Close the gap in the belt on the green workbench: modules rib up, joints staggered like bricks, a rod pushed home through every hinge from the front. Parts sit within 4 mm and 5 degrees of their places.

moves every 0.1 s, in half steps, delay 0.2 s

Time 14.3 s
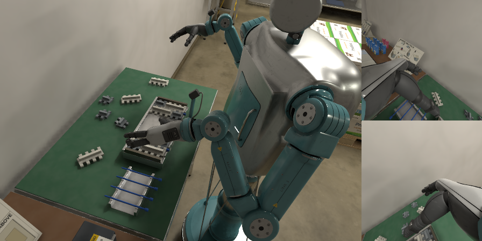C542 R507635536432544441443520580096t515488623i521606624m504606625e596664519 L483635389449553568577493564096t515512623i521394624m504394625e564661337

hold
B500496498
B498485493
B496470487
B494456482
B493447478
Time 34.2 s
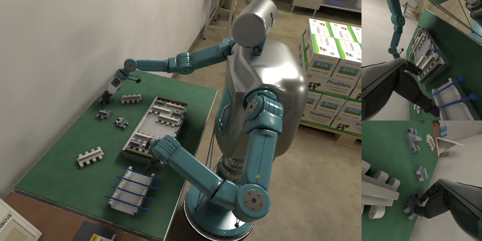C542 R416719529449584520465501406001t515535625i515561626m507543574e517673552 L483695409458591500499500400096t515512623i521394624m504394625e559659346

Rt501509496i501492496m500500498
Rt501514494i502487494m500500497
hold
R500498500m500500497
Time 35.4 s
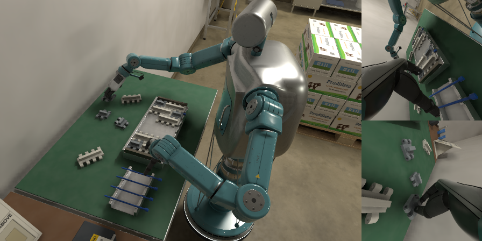C542 R424709525449583520465501406000t515537624i516559625m507544566e522677558 L483695409458591500499500400096t515512623i521394624m504394625e559659346

R587470450497498499500e540538514
R590476448499496498500m500501498e538536506
R591478450
R590478448500498500500
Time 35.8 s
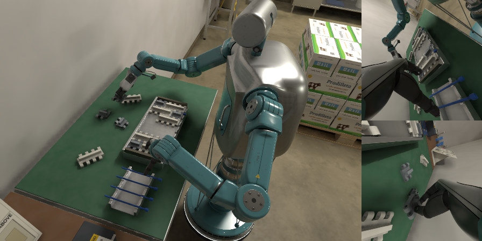C542 R439703516448584518466500406000t516537624i516559625m507544564e528683562 L483695409458591500499500400096t515512623i521394624m504394625e559659346

R592480447500496500500
R592482447
R590486448499498498500
R588492449499498498500
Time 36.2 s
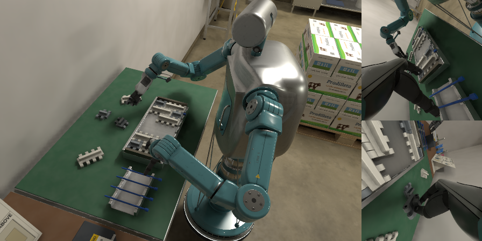C542 R459698505447583517469500405000t516537624i516559625m507545563e535689562 L483695409458591500499500400096t515512623i521394624m504394625e559659346

R580504454499496498500
R566514461
R546524472
R529528482
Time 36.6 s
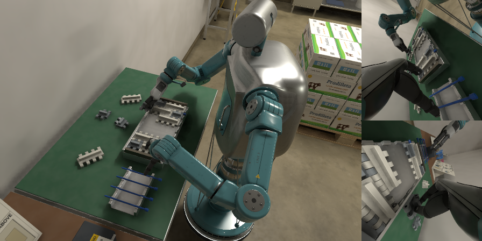C542 R476698494448584516470499405000t516537624i516559625m507545563e540694560 L483695409458591500499500400096t515512623i521394624m504394625e559659346

R514524492
R503516498
hold
hold
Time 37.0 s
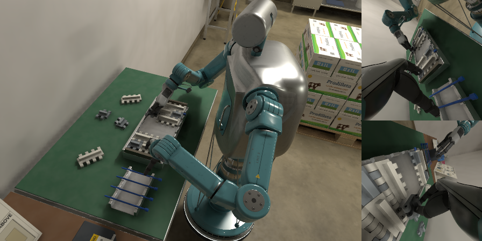C542 R482703491448584516470499404000t516537624i516559625m507545563e545697558 L483695409458591500499500400096t515512623i521394624m504394625e559659346

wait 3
R501502502
R499508503499498503500
R500510504
R501512502499498503500
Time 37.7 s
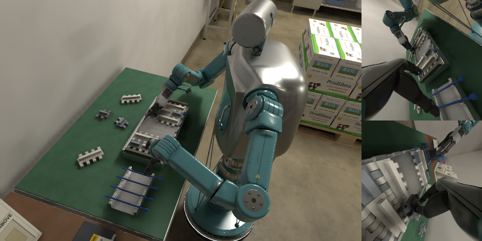C542 R482704491448584516470500404000t516537624i516559625m507545563e546697559 L483695409458591500499500400096t515512623i521394624m504394625e559659346

R500512500
R500512500
R500512500
R500512500
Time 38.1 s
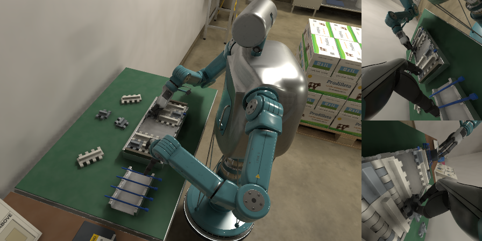C542 R482706492446583515472498404000t516537624i516559625m507545563e548698560 L483695409458591500499500400096t515512623i521394624m504394625e559659346

R500510500
R501510502
R501508502
R500506500
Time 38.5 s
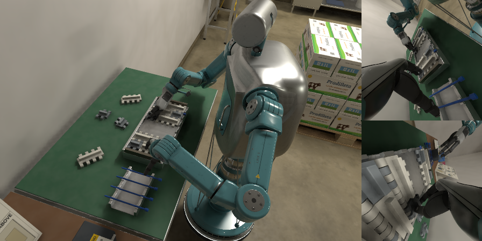C542 R481708492446583515472498404000t516537624i516559625m507545563e549698561 L483695409458591500499500400096t515512623i521394624m504394625e559659346

hold
hold
Rt501508498i501493498
R500502500t500501500i500499500e506504494
Rt500499500i500501500
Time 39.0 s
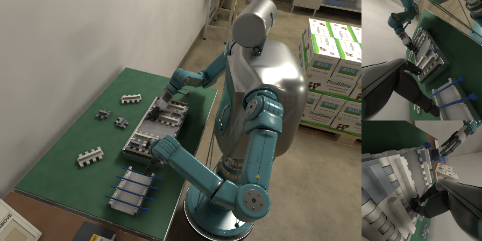C542 R482710492446583515472499404000t516537624i516559625m507545563e550698561 L483695409458591500499500400096t515512623i521394624m504394625e559659346

R500500500t500499500i500501500
R500496500t501498500i500502500
R497488499t501498500i500502500
R491478500t500494500i499505500m500499503
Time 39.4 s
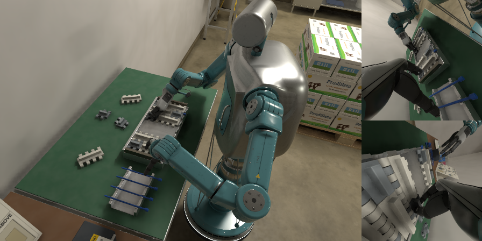C542 R482710492446583515472499404002t515535625i516561625m507545563e551699560 L483695409458591500499500400096t515512623i521394624m504394625e559659346

R483470502i500504500m500499504
R463470504i499502500m499499508
R444474506m499501505
R422486509m500500504
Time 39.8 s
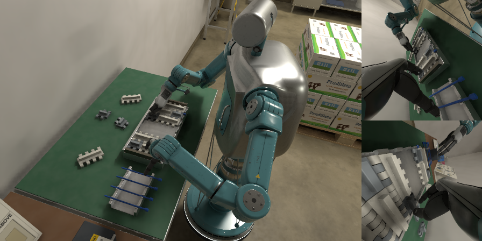C542 R479705492446583515472498404009t515530625i515565625m507544566e548698560 L483695409458591500499500400096t515512623i521394624m504394625e559659346

R408500512499500498500m500500502
R399512512m500500502
R395516512500500500500m500500502
R395520512m500500502
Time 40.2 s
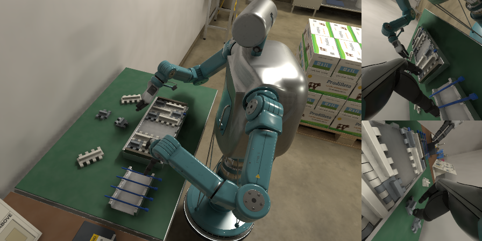C542 R462703494447584515472499404010t515529625i515565625m506543571e538693558 L483695409458591500499499400096t515512623i521394624m504394625e559659346

R396522514500500500500m500500502
R396522514m500500502
R399522512
R412522510501500502500
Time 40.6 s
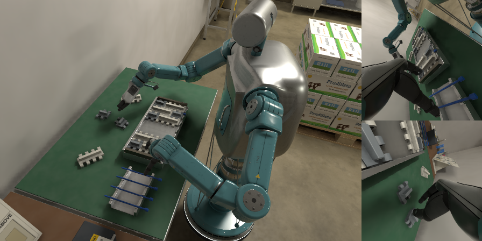C542 R440707497448584515472499404010t515529625i515565625m506543573e527686553 L483695409458591500499499400096t515512623i521394624m504394625e559659346

R427520508
R448514506
R468510504
R485506502500500500500
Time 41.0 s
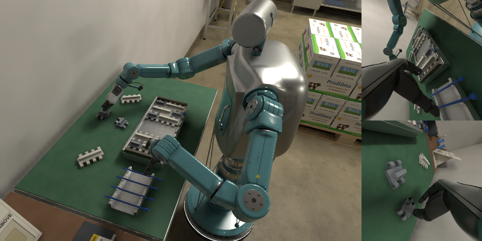C542 R421712500448584515472499404010t515529625i515565625m507543574e516674543 L483695409458591500499499400096t515512623i521394624m504394625e559659346

hold
hold
R500500500
hold
hold
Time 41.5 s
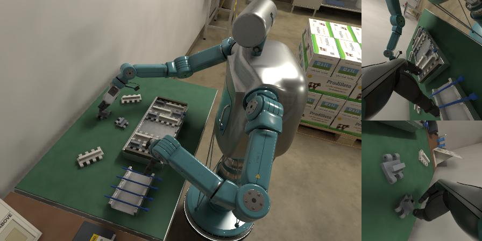C542 R419713500448584515472499404010t515529625i515565625m507543574e515673542 L483695409458591500499500400096t515512623i521394624m504394625e559659346

R500508500
R500516500
R499524498503500501500
R499528498
R500524500
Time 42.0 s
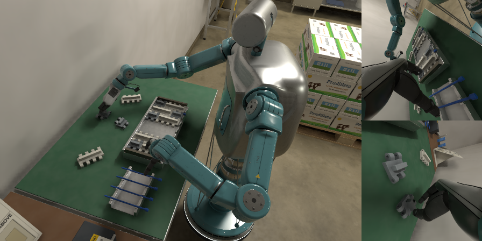C542 R419715500448584515472500404010t515529625i515565625m507543574e515673541 L483695409458591500499500400096t515512623i521394624m504394625e559659346

R501516502
R500508500
hold
hold
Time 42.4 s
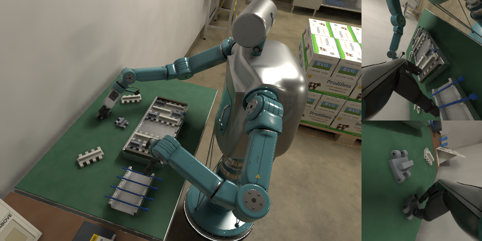C542 R419719500447584516472501404010t515529625i515565625m507543574e515674540 L483695409458591500499500400096t515512623i521394624m504394625e559659346

hold
Rt500506500i501495500
hold
Ri501495500
Rt500505500i500495500
Rt500505500i500495500
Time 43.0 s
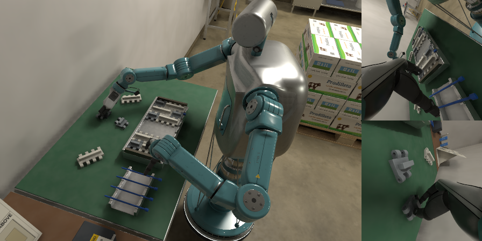C542 R419719500447584516472501404005t515533625i516562626m507543574e515674540 L483695409458591500499500400096t515512623i521394624m504394625e559659346

Rt500502499i500498499
Rt500506498i501494498m500500499
Rt501511496i502489496m500500497
Rt501513495i502487495
Rm500500497
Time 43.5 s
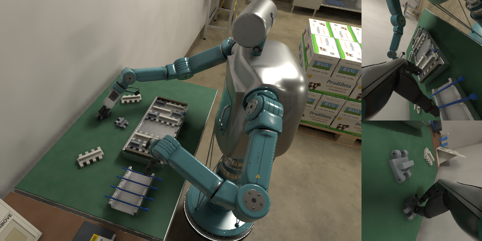C542 R419719500447584516472501404001t515535625i516559626m507543573e515674540 L483695409458591500499500400096t515512623i521394624m504394625e559659346

R500498500t501513495i502487495m500500497
R500492500m500500497
R505482497m500500497
R516470491
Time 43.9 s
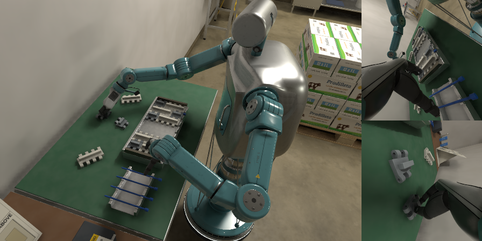C542 R419719500447584516472501404000t515536624i516558625m507544569e515674540 L483695409458591500499500400096t515512623i521394624m504394625e559659346

R530462484t501513496m500500497
R547456474
R563454465
R574456457i502488496m500500497
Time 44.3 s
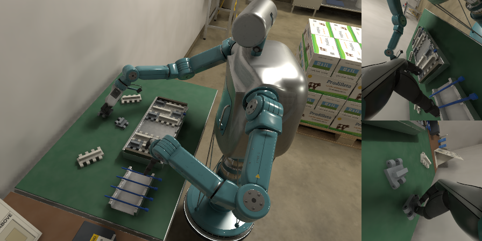C542 R423712497447583516472500404000t515536624i516558625m507544566e517676543 L483695409458591500499500400096t515512623i521394624m504394625e559659346

R583460452499500498500e520520519
R587466447e518518513
R590470448m500501499e519522501
R589472446e512514500
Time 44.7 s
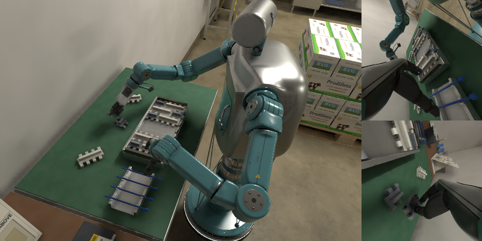C542 R440703488447584516472500404000t515536624i516558625m507544563e522681547 L483695409458591500499500400096t515512623i521394624m504394625e559659346

R589476446499502498500e505506502
R590482448
R585494451
R573508455
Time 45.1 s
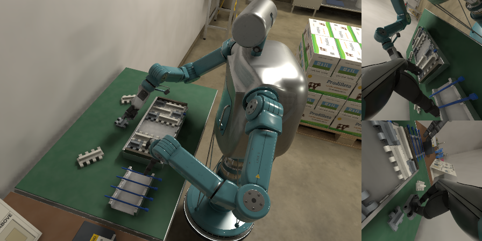C542 R459698477448584516471500404000t515536624i516558625m507545563e524684548 L483695409458591500499500400096t515512623i521394624m504394625e559659346

R555522467
R536526478
R521526488
R509520495
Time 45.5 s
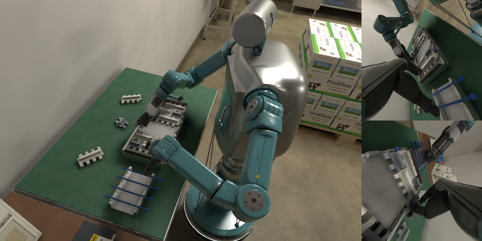C542 R473700468448584516471500404000t515536624i516558625m507545563e528689543 L483695408458591500499500400096t515512623i521394624m504394625e559659346

R502512499
hold
hold
hold
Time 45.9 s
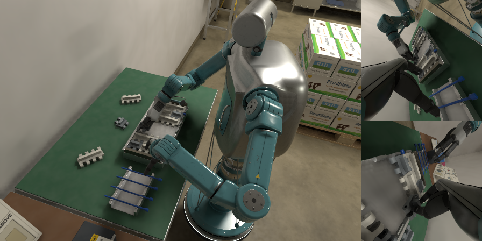C542 R474703467448584516471500404000t515536624i516558625m507545563e530691543 L483695409458591500499500400096t515512623i521394624m504394625e559659346

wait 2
R500504500498500501500
R498508501495500503500
R499510503493500504500
R499510503
R500512500
